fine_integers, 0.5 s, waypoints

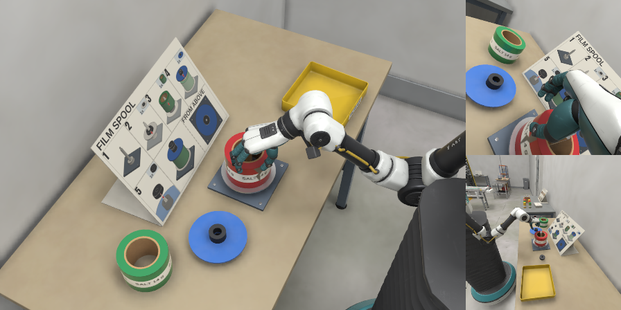R 522 -206 166, 23 6 -97, 94 26 24, 46, tips 15 16 124, 24 77 125, 6 78 126, -10 40 66, -22 39 59. Base. Camera 424 576 1251, 11 -60 -80, -99 -14 -3
52240,-20563,16580,18039,23716,2793,4622,1499,1611,12437,2407,7713,12549,611,7753,12585,-994,4023,6551,-2166,3874,5911,0,0,0

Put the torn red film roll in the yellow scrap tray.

48785,-28075,15349,20967,19281,3539,4579,1488,1635,12436,2409,7692,12546,613,7735,12582,-998,4026,6582,-2142,3879,5922,1,-4,-1
